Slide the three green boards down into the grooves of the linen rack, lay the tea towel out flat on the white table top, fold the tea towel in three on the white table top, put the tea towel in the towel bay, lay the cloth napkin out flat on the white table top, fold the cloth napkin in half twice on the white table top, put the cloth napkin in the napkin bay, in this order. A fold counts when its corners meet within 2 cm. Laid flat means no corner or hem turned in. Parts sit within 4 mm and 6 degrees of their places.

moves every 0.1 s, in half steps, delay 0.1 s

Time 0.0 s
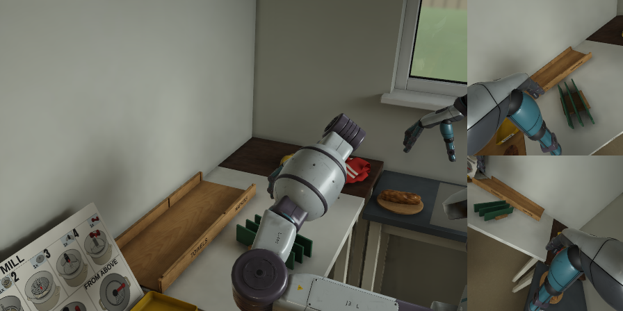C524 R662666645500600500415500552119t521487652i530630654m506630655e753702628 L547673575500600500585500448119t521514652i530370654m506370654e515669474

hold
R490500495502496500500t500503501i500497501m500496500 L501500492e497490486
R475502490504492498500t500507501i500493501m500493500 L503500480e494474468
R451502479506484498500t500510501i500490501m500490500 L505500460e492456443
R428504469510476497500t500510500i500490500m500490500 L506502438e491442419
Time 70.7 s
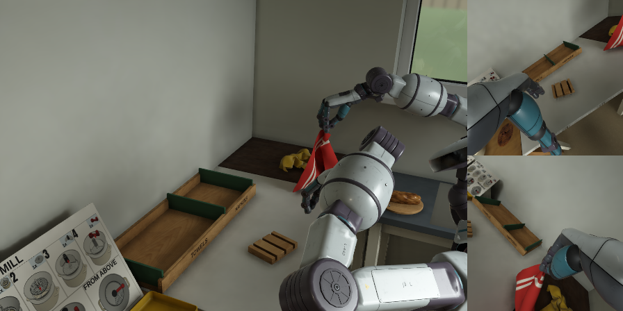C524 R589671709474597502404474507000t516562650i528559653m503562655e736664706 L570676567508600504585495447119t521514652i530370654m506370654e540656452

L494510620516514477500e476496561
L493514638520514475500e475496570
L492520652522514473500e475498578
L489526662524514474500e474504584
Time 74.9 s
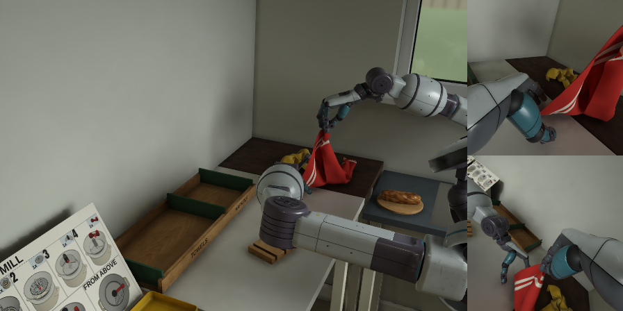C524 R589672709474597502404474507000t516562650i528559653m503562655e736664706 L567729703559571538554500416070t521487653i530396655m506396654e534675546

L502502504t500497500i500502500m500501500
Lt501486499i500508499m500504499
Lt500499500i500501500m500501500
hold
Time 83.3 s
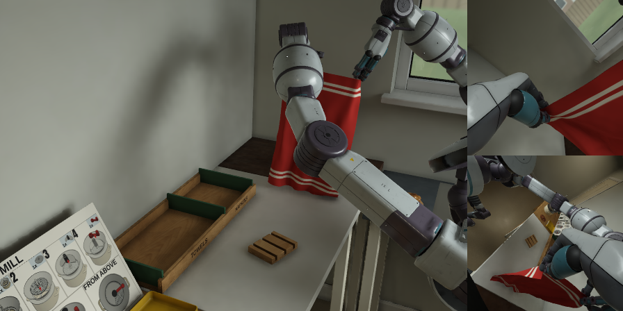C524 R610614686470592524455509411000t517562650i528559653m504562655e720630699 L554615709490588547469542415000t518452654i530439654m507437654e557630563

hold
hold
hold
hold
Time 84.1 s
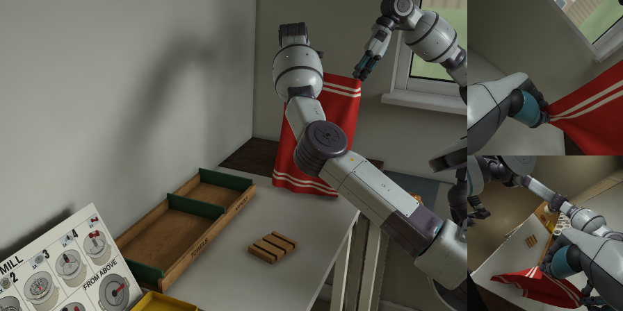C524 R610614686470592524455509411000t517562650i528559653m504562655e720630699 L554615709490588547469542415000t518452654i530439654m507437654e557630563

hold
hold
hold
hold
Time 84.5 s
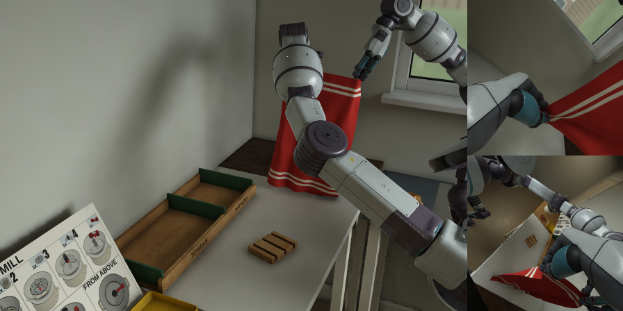C524 R610614686470592524455509411000t517562650i528559653m504562655e720630699 L554615709490588547469542415000t518452654i530439654m507437654e557630563

hold
hold
hold
hold
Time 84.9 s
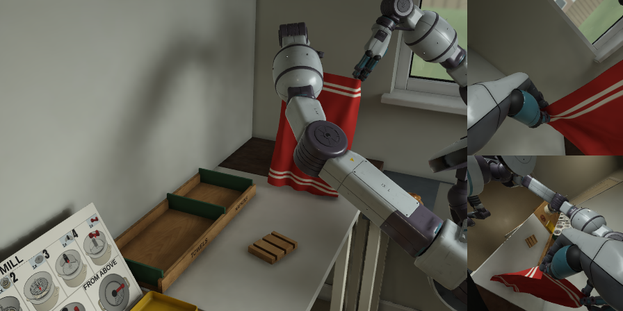C524 R610614686470592524455509411000t517562650i528559653m504562655e720630699 L554615709490588547469542415000t518452654i530439654m507437654e557630563

hold
hold
hold
hold
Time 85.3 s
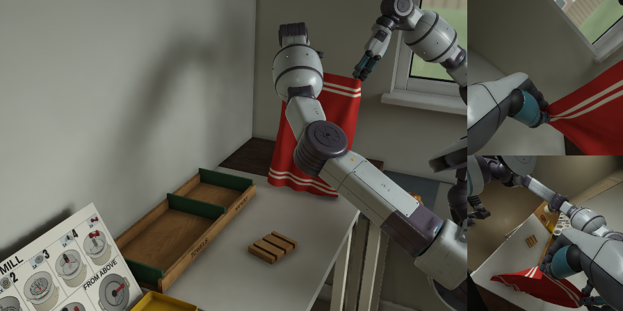C524 R610614686470592524455509411000t517562650i528559653m504562655e720630699 L554615709490588547469542415000t518452654i530439654m507437654e557630563

hold
hold
hold
hold
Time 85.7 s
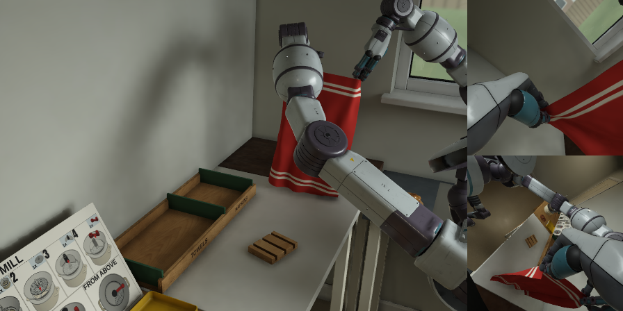C524 R610614686470592524455509411000t517562650i528559653m504562655e720630699 L554615709490588547469542415000t518452654i530439654m507437654e557630563

hold
hold
hold
hold
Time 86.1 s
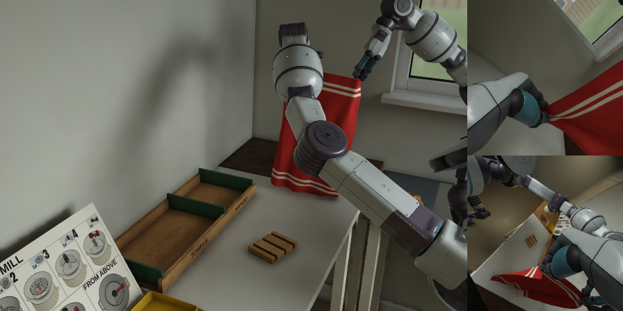C524 R610614686470592524455509411000t517562650i528559653m504562655e720630699 L554615709490588547469542415000t518452654i530439654m507437654e557630563

hold
hold
hold
hold
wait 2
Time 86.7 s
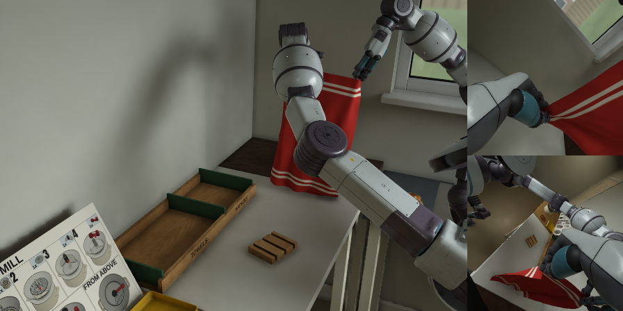C524 R610614686470592524455509411000t517562650i528559653m504562655e720630699 L554615709490588547469542415000t518452654i530439654m507437654e557630563

hold
hold
hold
hold
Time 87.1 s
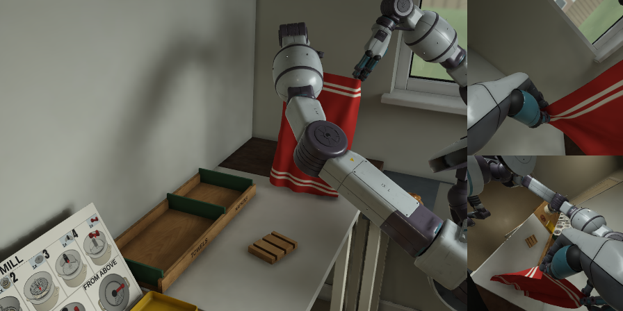C524 R610614686470592524455509411000t517562650i528559653m504562655e720630699 L554615709490588547469542415000t518452654i530439654m507437654e557630563

hold
hold
hold
hold
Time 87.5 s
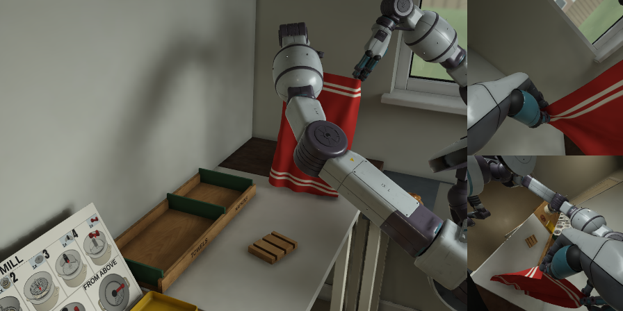C524 R610614686470592524455509411000t517562650i528559653m504562655e720630699 L554615709490588547469542415000t518452654i530439654m507437654e557630563

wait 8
R502496504500502500500 L502500506502500500500
R505494510 L505498512504500498500
R510488523500504502500 L510498523506500498500e508494507
R516484533500506504500 L516496533510502497500e514486507
R523480544500508504500 L523494544514502497500e519482511
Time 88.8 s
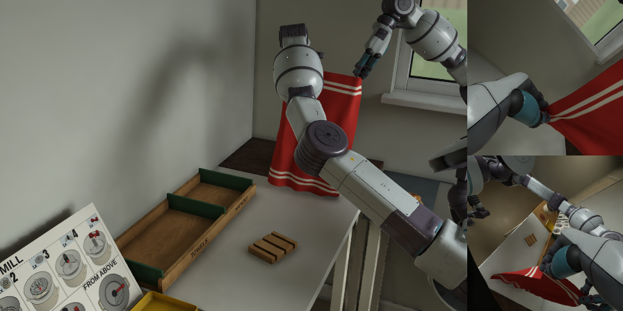C524 R612612690470592525452508412000t517562650i528559653m504562655e721630699 L556614713491586551469546417000t518452654i530439654m507437654e558629564

R527478550500510504500 L525496552516500495500
R528478560500512506500 L528494560518500495500e518508531
R528480566500512506500e512512503 L530498566520500493500
R531484570500512506500 L533500570522500493500e524514538
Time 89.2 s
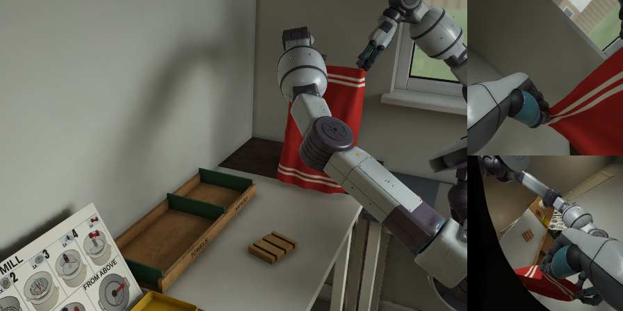C524 R616608700468591526447506416000t517562650i528559653m504562655e723631699 L560612723494580559470555422000t518452654i530439654m507437654e561629568

R531488570500514506500 L535504575522500493500
R531490568502514506500 L533498574524500494500e529524548
R532494566502514506500 L533502570522502493500
R530496560502512506500 L530502562522502493500e529526544
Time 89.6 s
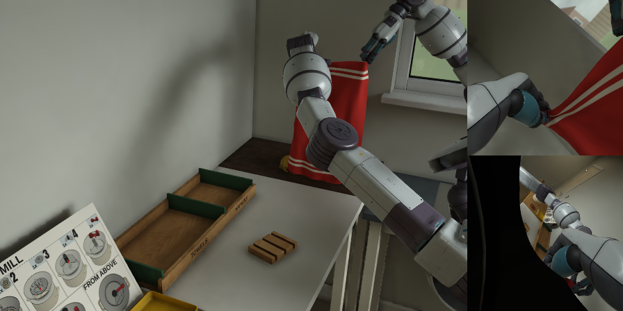C524 R622606714467590529439503421000t517562650i528559653m504562655e725634700 L567612739498570571473568432000t519452654i530440654m507437654e567633578

R528500556502512506500 L526506558518500495500
R523500546502510504500 L521502550516498497500
R518500537500508502500 L517500539514500497500
R510500527500504502500 L512500527510500497500
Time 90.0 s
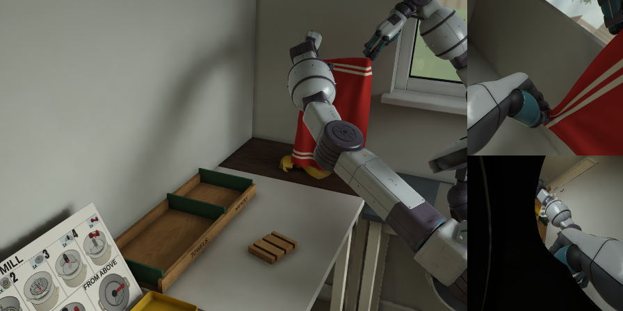C524 R628606726466589531433500426000t517562650i528559653m504562655e728637700 L573612751500561579475577441000t519452654i530440654m507437654e575640589

R505502516 L507504517506500498500
R500506504502502500500 L502506504
R497512492 L498512494500500500500
R493522483500502498500 L493520485498500500500
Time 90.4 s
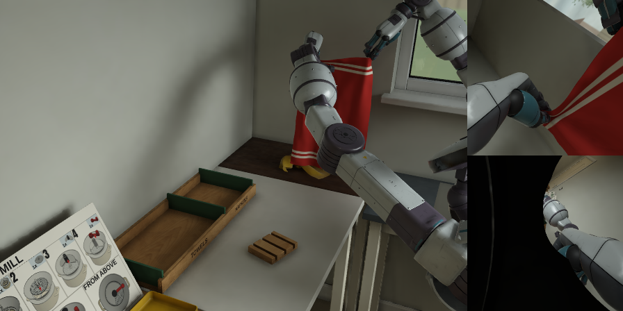C524 R628607728466588532432500427000t517562650i528559653m504562655e729638701 L574613753501559581475578443000t519452654i530440654m507437654e575642590

R488532477 L489530479496500502500
R484542473498500496500 L484542473494500502500
R482552467498500494500 L482548467492500501500
R479556458498502494500 L479552460492500501500
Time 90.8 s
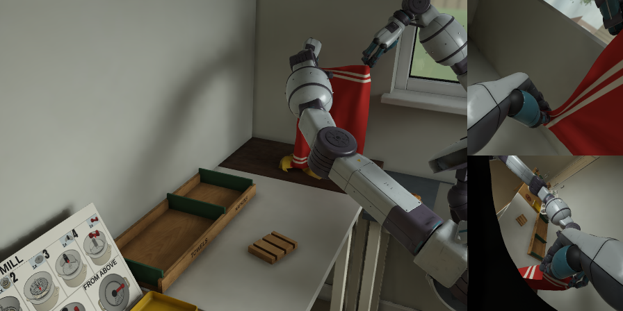C524 R626614723468589532431502427000t517562650i528559653m504562655e731641701 L572620749500561579475576441000t519452654i530440654m507437654e569643585

R477556452496502496500 L479552456492502501500
R477558448496502496500 L477554452492502501500e449500446
R476558446496500496500e507528509 L475554452490502501500
R474558444498500496500 L475554450490500501500
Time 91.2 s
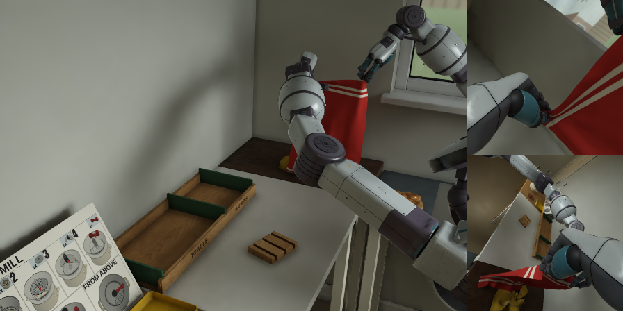C524 R622625714472591532430504428000t517562650i528559653m504563655e733647703 L567631740499565576474573437000t519452654i530440654m507437654e559643575

R474560444498500494500 L475558450490500501500
R474558446498500496500 L475554450492502501500
R473558448496500496500 L475554448490502501500e465504450
R473560450496502496500 L475556450490500501500
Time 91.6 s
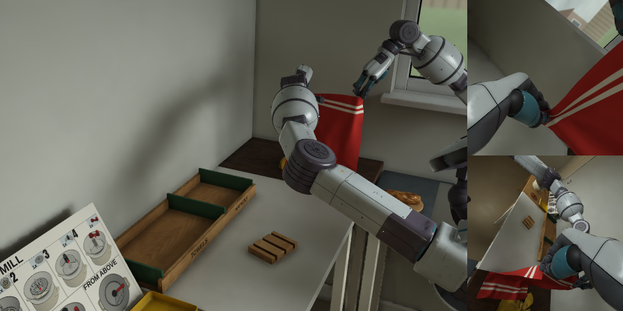C524 R617637702475592531430506429000t517562650i528559653m504563655e734651704 L562642729499569572473569433000t518452654i530440654m507437654e551643563

R473560448496502496500 L477552450490500503500
R476558446498500496500 L477556450490502503500
R474558446498500494500 L475556450490502501500
R471560448496500494500 L473556450490500501500e475508454
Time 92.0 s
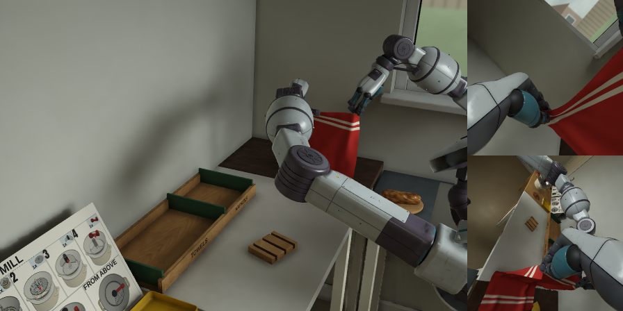C524 R611651690480593531429508430000t517562650i528559653m504563655e734653705 L557655718498574567471564428000t518452654i530439654m507437654e543645551

R471560448496502496500 L473554450490500501500
R473558448496502496500 L477554450492500501500e479504454
R474556446498500496500 L479554450492502501500
R472558446498500496500 L477552450490502501500
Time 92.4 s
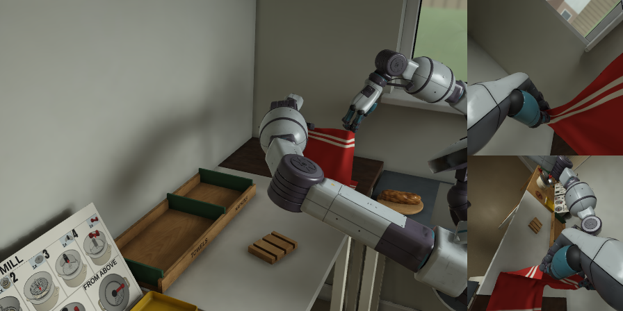C524 R606662681483594529429509430000t517562650i528559653m504563655e732653705 L553665709496577563471560425000t518452654i530439654m507437654e540645544

R472558446498500496500 L473554450490500501500
R474558446498502496500 L471554450490500501500e483508457
R476560446498502496500 L473556448490500503500
R474560444496500496500 L475556448490500503500
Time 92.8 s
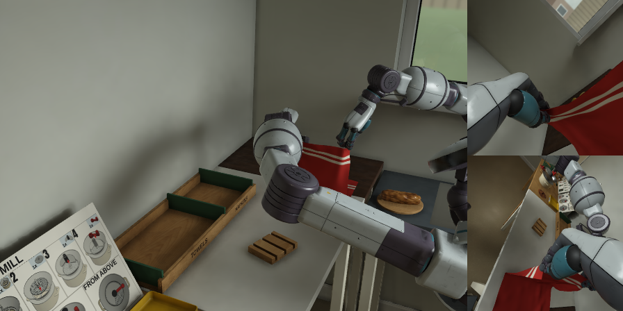C524 R600675669488595529428512431000t517562650i528559653m504563655e727649705 L547678697495582558470554421000t518452654i530439654m507437654e535648532

R472558444496500496500 L475558448492500501500
R470558446496502496500 L473556448492500501500
R472558446498502496500e458480503 L475556448490502501500e485520459
R474558446498500496500 L475554450490502501500
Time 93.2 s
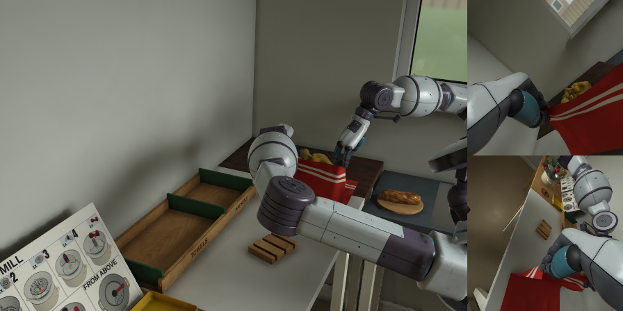C524 R595686659491596528428513432000t517562650i528559653m504563655e721645705 L543688687494584554469550419000t518452654i530439654m507437654e532651525

R476558446498500496500 L475554450490500501500
R474558446498500496500 L475556450490500501500
R472558446498502496500 L475554450492500503500e490516463
R472558444498502496500 L473556450492500501500
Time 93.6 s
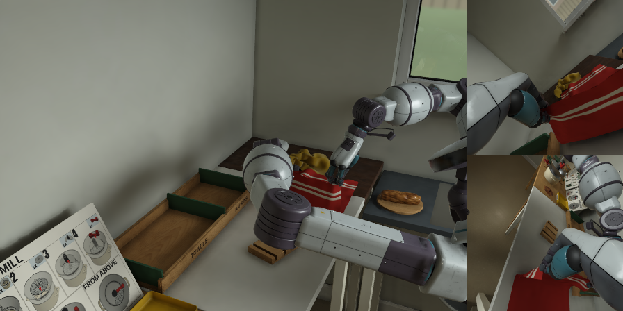C524 R591697648495596527429515432000t517562650i528559653m504563655e711640705 L538699677494587548468544416000t518452654i530439654m507437654e530655517

R472560444496502496500 L473554448492500501500
R472558446496500496500 L473554448490500501500e493520461
R472556446498500496500 L475552448490500503500
R474554446498500496500 L477550450490500501500
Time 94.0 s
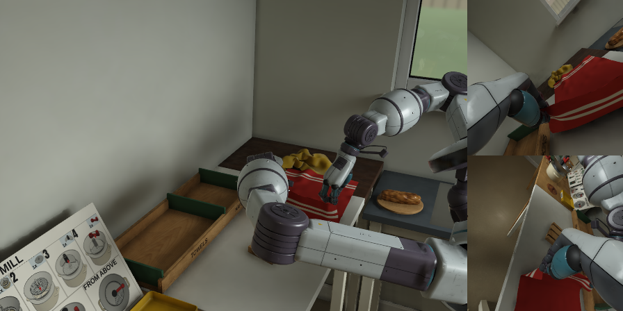C524 R584711635499597526428518432000t517562650i528559653m504563655e693632703 L532712665492590543468538413000t518452654i530439654m507437654e528661507

R474550444498502496500 L477546450492500501500e496514466
R472546446498502496500e421484487 L475544450492500501500
R471542448498500496500 L475540452492500503500
R477540454 L477540456490500501500e498514472
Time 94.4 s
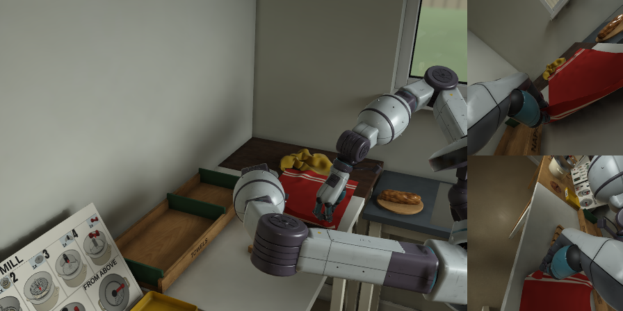C524 R579721624503597525429520433000t517562650i528559653m504563655e677628699 L527721654491592537467533411000t518452654i530439654m507437654e527664500

R481532461498502498500 L480528465492500501500
R486526467498502498500 L484524469
R490522473 L490522475496500502500
R489516481498500500500 L489514483
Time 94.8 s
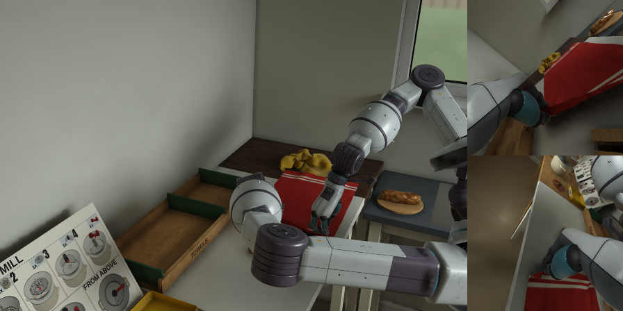C524 R576726617505597525428521433000t517562650i528559653m504563655e668625696 L524726648490593534467530410000t518452654i530439654m507437654e527666496

R493512489 L493510489
R496506496 L496506494498500500500e500496498
hold
hold
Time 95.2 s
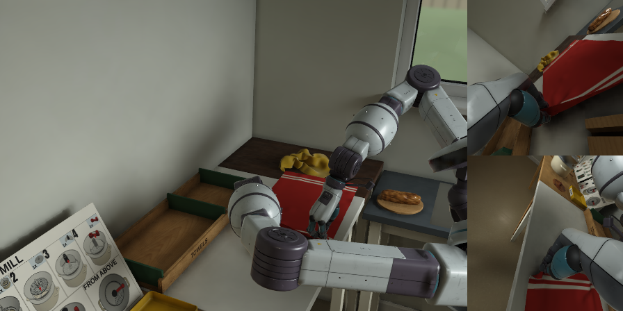C524 R575728615505597524428521433000t517562650i528559653m504563655e664626695 L523728646490594533467528410000t518452654i530439654m507437654e527667494

hold
hold
hold
hold
R498504496t507513494i501489495m503492495e492506501 L500504498t506474490i499514494m499506497
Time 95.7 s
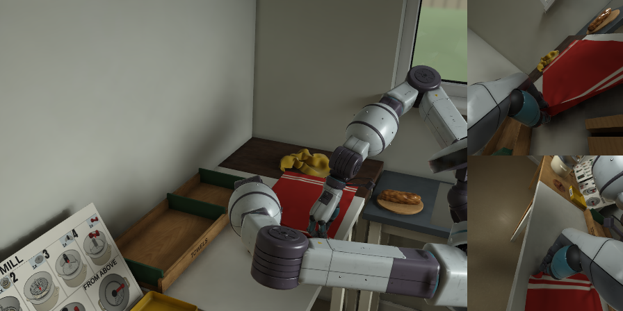C524 R575728615505597524428520433000t517562650i528559653m504563655e664626695 L523728646490594533467528410000t518452654i530439654m507437654e527666494

R497508490t506493501i501507501m502505499e486514505 L498508494t504493496i500495501m499493499
R495510488t504476503i501522502m500522501e482520507 L497510492t503515499i500479501m499480501
R493510487t503468504i500527502m500527502e482524507 L495512492t504521500i500478500m500475501
R493508485t504463505i500529503m501523502e482522505 L495506492t502525501i500476499m500482500
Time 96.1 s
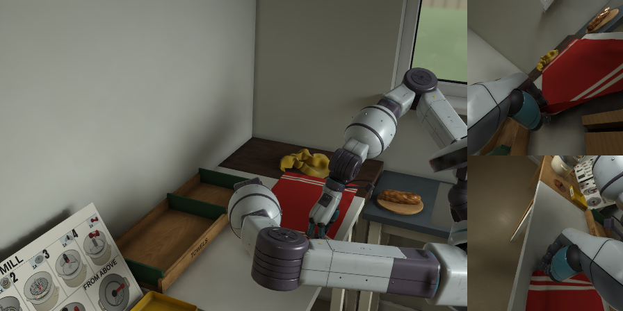C524 R574730613505597524428521433008t518549651i530572653m504581656e661630696 L522730645490594533467528410022t521462653i529422655m505418655e527667493

R493506483t505471502i500521501m502510499e480522505 L495504490t500513500i500487499
R495504484t501489500i500508500e482520503 L495498490t500504500
R495500484t500498500i500502500e484518503 L495496488m500499500
R495500484i500499500 L495496488
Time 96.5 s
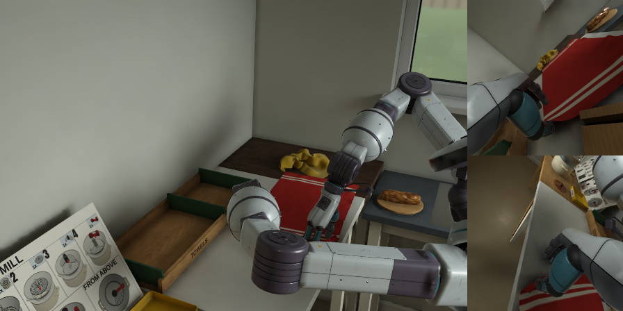C524 R573730610505597524428521433047t522523653i530592655m506590655e658633697 L521730643490594533467528410044t522475653i529410654m506410654e527668492

R495494486i500499500 L495490490
R497490488 L495486490
R499482490 L495480490
R498474494 L495474490
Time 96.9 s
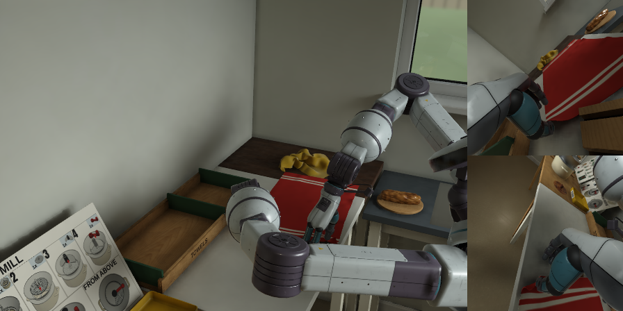C524 R572729607505597524428520433045t522525653i530591655m506590655e655633696 L520728641490594533467528410044t522474653i529409654m506410654e527668489

R498468496 L495470490
R498464498 L497470492
R500468500 L496474494
R500480500
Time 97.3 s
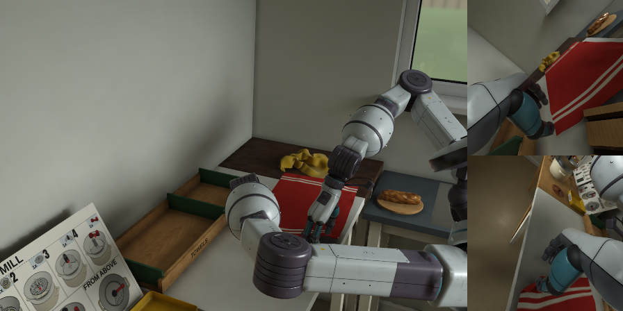C524 R572723606505597524428520433045t522525653i530591655m506590655e657630695 L520722639490594533467528410044t522474653i529409654m506410654e527666487

L500496500
hold
hold
hold
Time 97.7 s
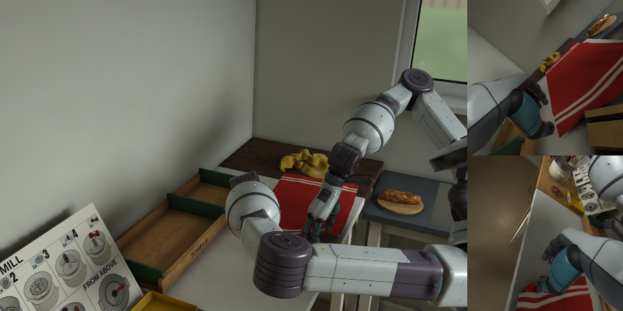C524 R572721606505597524428520433045t522525653i530591655m506590655e658629695 L519721639490594533467528410044t522474653i529409654m506410654e528666487

hold
R500502500502498500500 L506500500498504500500t500496500i500502500m500503500
R500504500504498500500 L512500501494508498500t500493500i500506500m500506500
R500506500508496503500e492500495 L524498504490512495500t500490500i500509500m500509500e499496522
R500506500510494505500 L534498502486516495500t499489500i500510500m500510500
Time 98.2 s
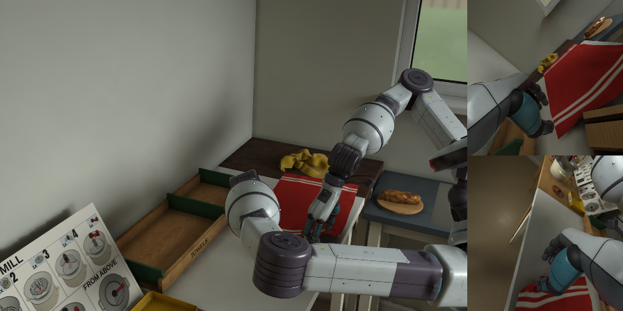C524 R572721607505597526429521433045t522525653i530591655m506590655e657629694 L521721639492595531464526410035t522469653i529414654m506414654e527666488

R500508500512492505500e488502497 L544498501484518495500t500494500m500506500
R498506500512492505500e486506499 L546500497482520493500t500495498i500503499m500502499
R498508500512492505500e486514503 L548500495482520493500t500501500i501500500m500501500
R498508502512492507500 L551500493482520493500t500498501i500503501m500503501
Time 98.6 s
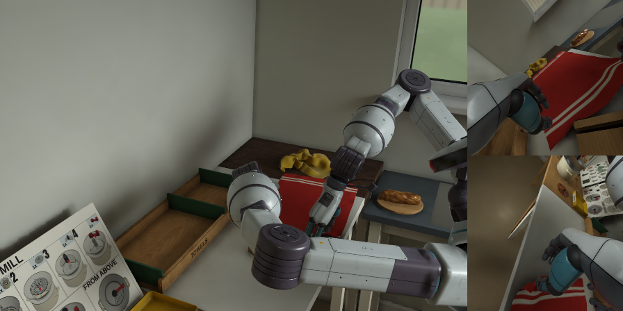C524 R571723607499594534432525431045t522525653i530591655m506590655e654630694 L532721638500598520452517414018t522460652i530422654m506422654e527665495

R500510502512490505500e488504497 L555498492482520493500t500499501i500502501
R500510500512490505500 L555498488482520493500t500499500i500501500m500501500
R498510498512492505500e484506497 L559502484482518495500t500499500i500502500m500501500e502488526
R498508500514492507500e484512499 L563506480482518495500
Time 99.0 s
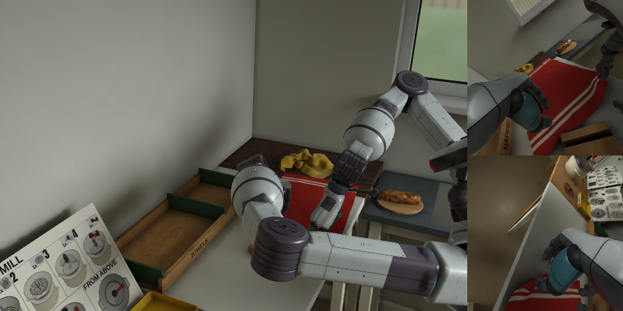C524 R571725607493591542436528429045t522525653i530591655m506590655e652630693 L543721635506600508442510419016t522460653i530423655m506424655e527664500

R500510500514492505500e484518503 L568510478482516495500m500501500
R500508500512492505500e486516503 L566514476484516495500
R500510500510492505500 L558518478484516497500
R498506502510494505500 L543520481486514497500
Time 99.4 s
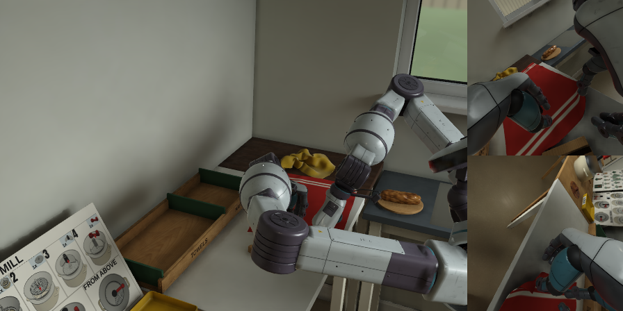C524 R571726608488587548438531428045t522525653i530591655m506590655e649633693 L555723631509600497434504425014t522459653i530425655m506425655e527662503

L531526488490510497500e501502518
R500502500 L518530493494506498500
L510530497
L506530496
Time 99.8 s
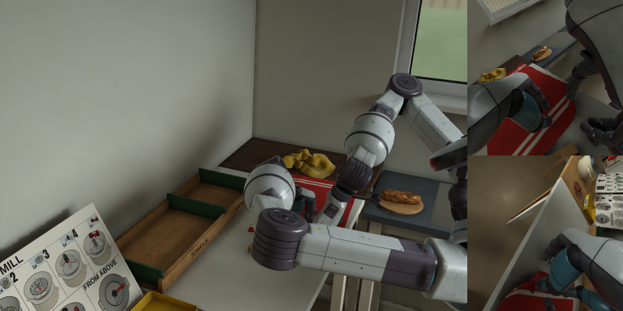C524 R570727608486585550439533428045t522525653i530591655m506590655e647632692 L561729628510599491429500429014t522459653i530425655m506425655e527663507

L502522498
L500514500
L500508500
hold
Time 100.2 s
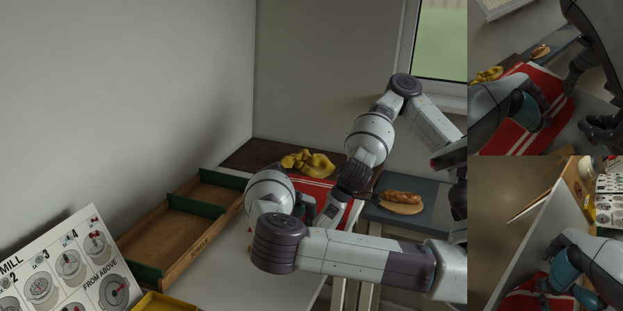C524 R570727608486585550439533428045t522525653i530591655m506590655e647632692 L562732628510599491429500429013t522459654i530425655m506425654e527665507

hold
L498504500
hold
R500498500 L498506500
R500494500 L500508500
R502490498
R504488496e506498500 Lm500498501
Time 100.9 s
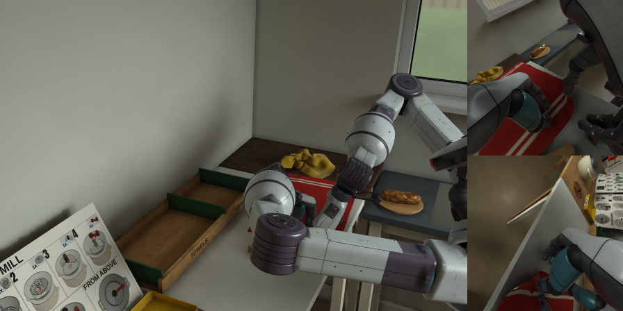C524 R571726608486585550439532428045t522525653i530591655m506590655e648632692 L562733628510599491429501429013t522459654i530425655m506426654e527666506

R506484494 L498506498e500498502
R507482492
R505478492
R507480492 Lm500498502
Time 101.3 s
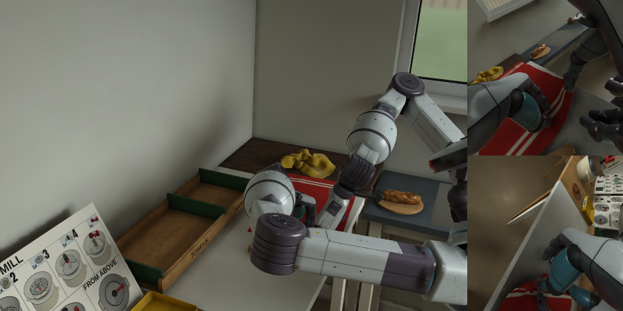C524 R572723607486585550439532428045t522525653i530591655m506590655e649630692 L562733628510599491429501429013t522459654i530425655m506426653e527665506

R506480494
R507480492 Lm500498502
R507480492
R507480492
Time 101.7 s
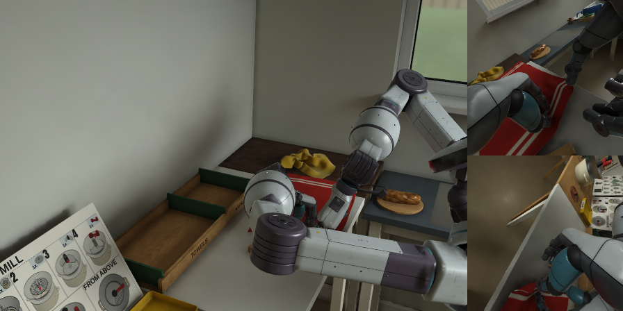C524 R573719605486585550439532428045t521525653i530591655m506590655e651628691 L562733628510599491429501429013t522459654i530425655m506426654e527665506

R507480492t500501501 Lm500497502
R504482494500500500500
R502486494 Lt499500500
R502490496t501501500 Lt498501500i500499500
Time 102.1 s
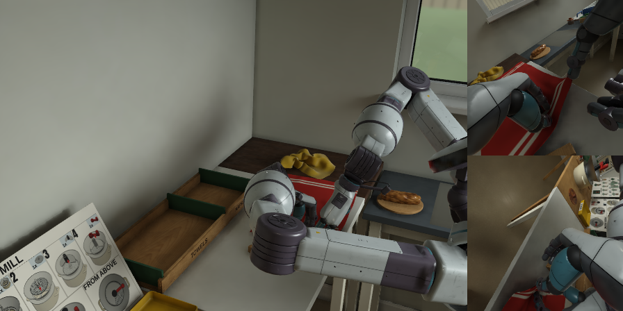C524 R574715604485585550439532427044t520526654i530591655m506590655e652626690 L561733628510599491429501429012t523458653i530426655m506426654e527665506

R502492496
Rt502501499
Lt497503500m499496502
Rt502500499
